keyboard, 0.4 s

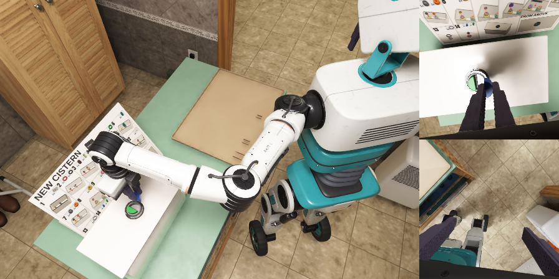R 591 670 875, 0 100 0, 98 0 21, 128. L -224 776 324, 1 100 1, 44 -1 90, 14. Base. Camera 1849, 0 83 55, 100 0 0

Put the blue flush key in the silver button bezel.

L> a8 f22 s15 x14
